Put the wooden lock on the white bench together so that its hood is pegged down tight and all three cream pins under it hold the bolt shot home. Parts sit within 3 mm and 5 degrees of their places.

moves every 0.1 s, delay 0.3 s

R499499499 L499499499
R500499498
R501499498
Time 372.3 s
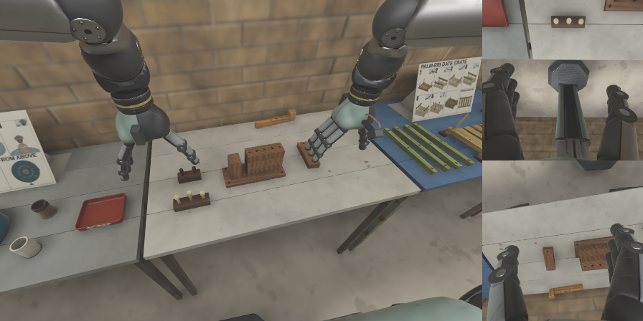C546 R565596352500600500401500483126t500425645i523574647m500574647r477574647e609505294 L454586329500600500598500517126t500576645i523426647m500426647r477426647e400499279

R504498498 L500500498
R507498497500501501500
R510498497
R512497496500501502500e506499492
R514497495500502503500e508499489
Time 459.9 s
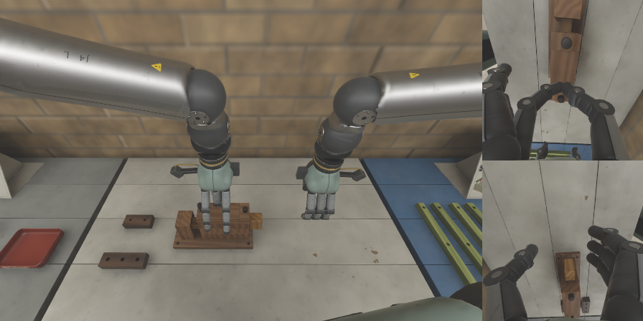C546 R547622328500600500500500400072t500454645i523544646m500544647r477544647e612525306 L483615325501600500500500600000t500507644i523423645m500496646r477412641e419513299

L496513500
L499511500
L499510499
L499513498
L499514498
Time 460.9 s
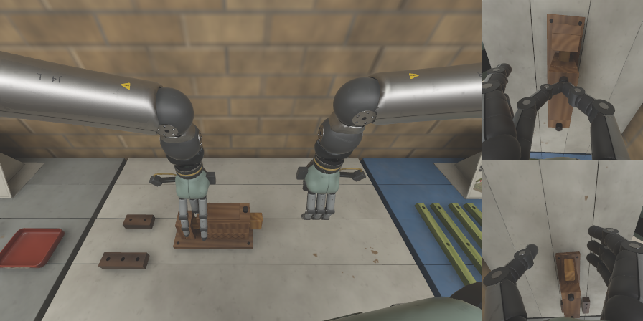C546 R547622328500600500500500400072t500454645i523544646m500544647r477544647e612526306 L471624326500600500500500600000t500507644i523423645m500496646r477412640e410519299

hold
L499501499m500533478e503497500
L499490498t500490494i500493497m500520487r500496497
L496475498t500511500i500483491m500493498r500492494
L491464497t500523501m500474500r500487490
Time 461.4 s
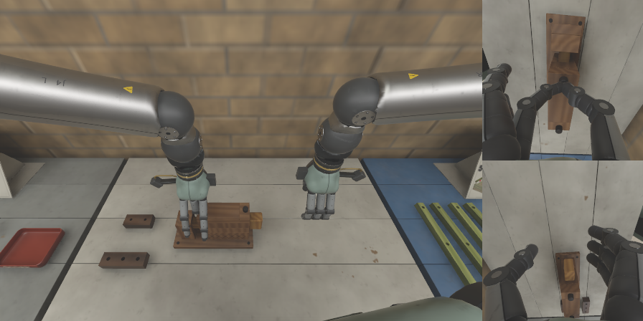C546 R547622328500600500500500400072t500454645i523544646m500544647r477544647e612526307 L471625326500600501500499600000t500507644i523423645m500496646r477412640e409520300

L477469497i500487491m500472502r500487490
L463478498t500521501i500491493m500477502
L456488500i500492493r500496496
L458494501i500493494r500497497e474498480
L467497500r500497497
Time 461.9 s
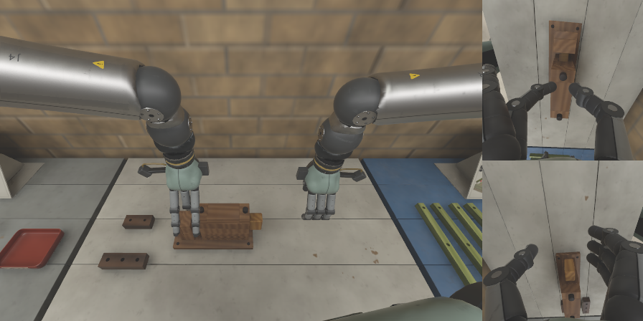C546 R547622328500600500500500400072t500454645i523544646m500544647r477544647e612526305 L468614325500600500500500600017t500518644i523408638m500484645r477404635e405512292

L479497499
L490498499
hold
Lr500496496
hold
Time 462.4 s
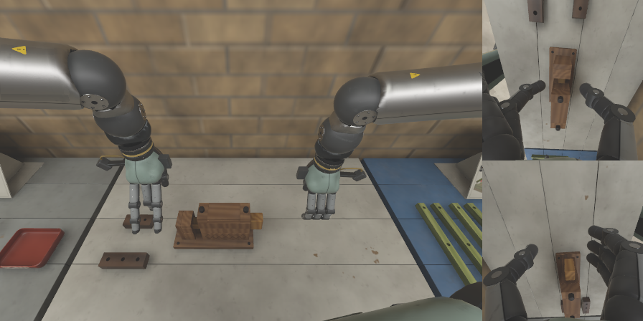C546 R547621328500600500500500400072t500454645i523544646m500544647r477544647e613525306 L449609325501600500500500600049t500534645i523398629m500467647r477400632e392511282

hold
hold
hold
hold
hold
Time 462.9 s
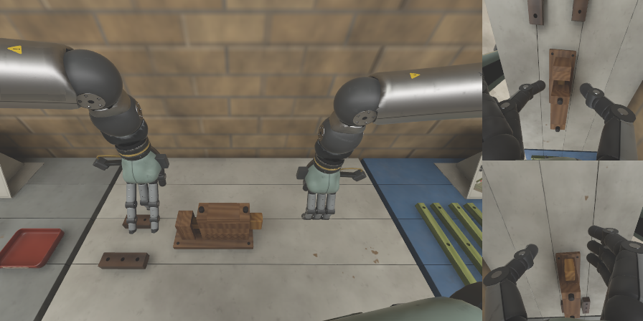C546 R547621328500600500500500400072t500454645i523544646m500544647r477544647e612526306 L447609325500600500500500600050t500535645i523397629m500467647r477400631e391511282

hold
hold
hold
hold
hold
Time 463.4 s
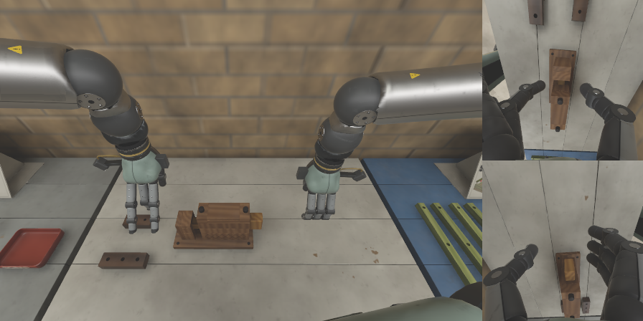C546 R547621328500600500500500400072t500454645i523544646m500544647r477544647e612526306 L447609325500600500500500600050t500535645i523397629m500467647r477400631e391511282

done
